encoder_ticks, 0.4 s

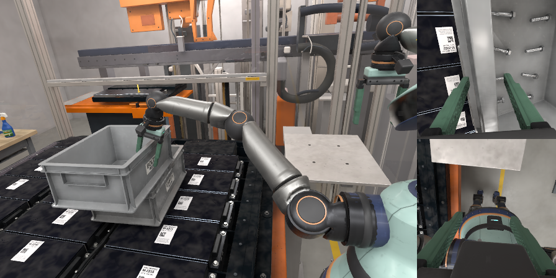R joints 147 -4 -86 57 -37 115 -104, 280 52 261, 0 0 -100, 0 -100 0, 80. L joints 128 33 85 45 51 82 99, 276 757 99, -4 31 -95, -3 95 31, 57. Torso joints 437. Camera -459 314 524, 88 25 -40, 24 -97 -7
3719,1997,1065,2700,1623,3358,869,80,3509,2428,3019,2560,2626,2980,3173,57,437

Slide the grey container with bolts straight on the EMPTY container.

3719,1997,1065,2700,1623,3358,869,80,3573,2367,2988,2745,2639,2894,3034,57,437
